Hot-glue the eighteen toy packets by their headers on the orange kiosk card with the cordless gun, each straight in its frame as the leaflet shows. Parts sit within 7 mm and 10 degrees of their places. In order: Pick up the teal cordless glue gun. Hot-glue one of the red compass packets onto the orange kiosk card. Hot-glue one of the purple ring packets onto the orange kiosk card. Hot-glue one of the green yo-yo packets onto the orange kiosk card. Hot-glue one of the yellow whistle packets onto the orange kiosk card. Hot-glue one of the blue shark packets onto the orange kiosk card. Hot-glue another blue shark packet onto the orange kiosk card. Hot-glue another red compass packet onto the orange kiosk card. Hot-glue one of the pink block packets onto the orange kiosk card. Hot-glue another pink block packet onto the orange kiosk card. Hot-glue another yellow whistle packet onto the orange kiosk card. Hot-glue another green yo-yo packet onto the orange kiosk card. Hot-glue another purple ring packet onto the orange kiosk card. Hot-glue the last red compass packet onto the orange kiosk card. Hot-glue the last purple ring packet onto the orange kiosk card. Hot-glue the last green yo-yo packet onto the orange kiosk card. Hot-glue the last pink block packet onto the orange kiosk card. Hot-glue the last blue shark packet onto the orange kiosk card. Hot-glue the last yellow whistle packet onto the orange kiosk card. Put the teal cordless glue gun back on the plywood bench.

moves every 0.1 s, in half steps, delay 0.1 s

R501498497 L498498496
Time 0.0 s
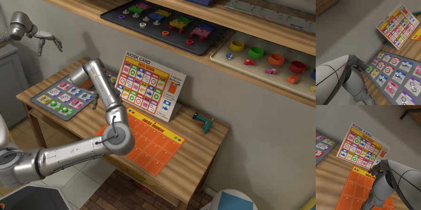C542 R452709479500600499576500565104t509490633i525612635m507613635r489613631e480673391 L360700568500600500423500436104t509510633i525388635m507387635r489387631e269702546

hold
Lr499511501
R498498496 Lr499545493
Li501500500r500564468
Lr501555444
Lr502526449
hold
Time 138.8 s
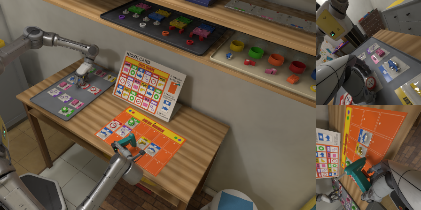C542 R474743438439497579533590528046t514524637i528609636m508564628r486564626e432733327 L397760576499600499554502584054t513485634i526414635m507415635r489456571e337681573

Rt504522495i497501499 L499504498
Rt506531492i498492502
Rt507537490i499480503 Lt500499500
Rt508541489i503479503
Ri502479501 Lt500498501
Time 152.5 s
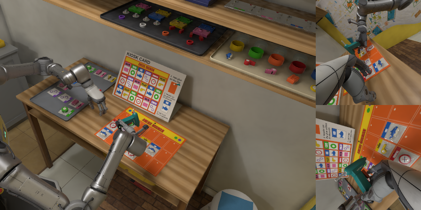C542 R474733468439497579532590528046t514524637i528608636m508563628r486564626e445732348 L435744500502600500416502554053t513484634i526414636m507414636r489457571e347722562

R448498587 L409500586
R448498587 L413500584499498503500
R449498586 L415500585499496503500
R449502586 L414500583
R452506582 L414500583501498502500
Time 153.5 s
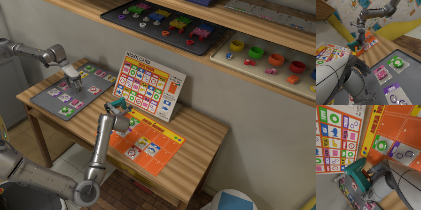C542 R455739502439497579533590528046t514524637i528608636m508563628r486564626e446740373 L392744544501600499413501550053t513484634i526414636m507414636r489457571e287704575

L418496582501496502500
R499498498 L417500580
L418502577501498502500
L433514563501498502500
L453526544
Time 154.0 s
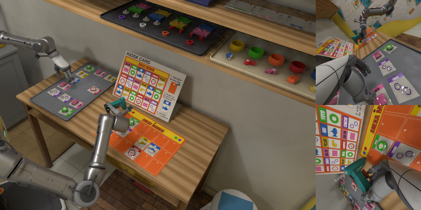C542 R455739502439498579533590528046t514524637i528608636m508563628r486564626e446741373 L372744565501600500412501548053t513484634i526414636m507414636r489457571e266684570

L473524522
L488510508
hold
hold
hold
L498498496
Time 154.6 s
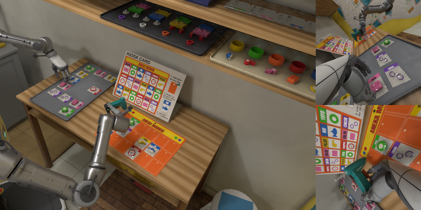C542 R455739502439498579533590528046t514524637i528608636m508563628r486564626e446741373 L367748570500600500412500547053t513484634i526414636m507414636r489457571e262680568

L500498496
R502498495 L501498493
hold
hold
hold
R497508495 L496522502
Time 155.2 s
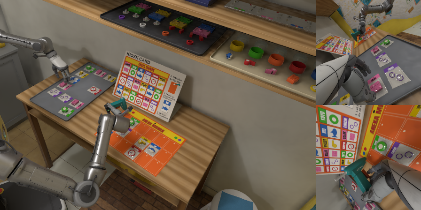C542 R456739501439498579533590528046t514524637i528608636m508563628r486564626e446741372 L368749569500600500412500547053t513484634i526414636m507414636r489457571e262681568

R496516496502498499500 L495546507
R496518496 L496552504
R496512497 L498540501
R498506496 L499522498
hold
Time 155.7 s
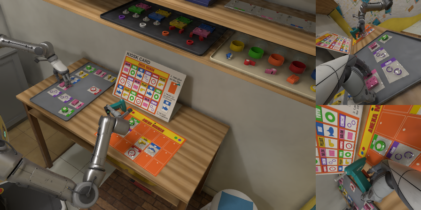C542 R455743501439497579532590528046t514524637i528608636m508563628r486564626e444742372 L367758571500600499412500547053t513484634i526414636m507414636r489457571e263688568

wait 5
L499496498
hold
hold
L499498498
Rt504523495i498505498
Rt506534491i499496501
Rt508541488i500480503
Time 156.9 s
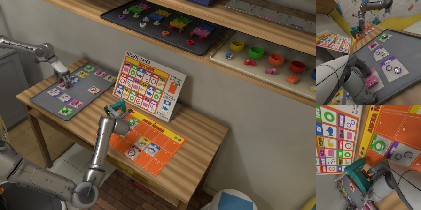C542 R455743501439497579533590528047t514523637i527608636m508563628r486563626e444742372 L367759571500600500412500547053t513484634i526414636m507414636r489457571e263689568

Rt508541489i504479503
Ri502479502
Ri499480499
Rt507540490i497480499
Ri497480498
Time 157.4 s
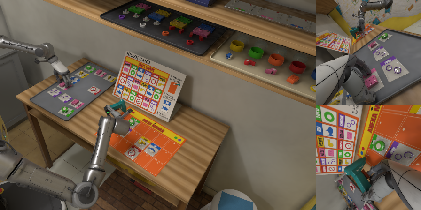C542 R455743501439497579533590528035t514523637i529586639m508562628r486563626e444742372 L367759571500600500412500547053t513484634i526414636m507414636r489457571e263689568

Ri497480496
hold
hold
Rt505527494i496481495 L499498498t501497500i500504500m500504500
Rt506533492 Lt501493500i500505500m500505500
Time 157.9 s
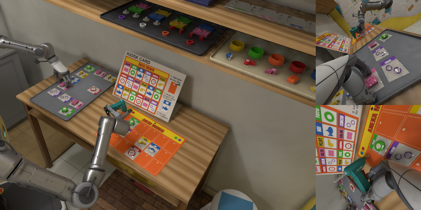C542 R455743501439497579533590528030t514522637i528573638m509562627r486563626e444742372 L367759571500600500412500547053t513484634i526414636m507414636r489457571e263689568

Rt507540489 Lt501494500i500506500m500505500
Rt508544488i498486496 L497494499i500506500m500505500
L499484498t500501500i500502500m500501500
Rt508544488i498487496 L498472496t500494499i499503499m500503499r500500499
L498454496t501487498i499504499m500504498r500500497
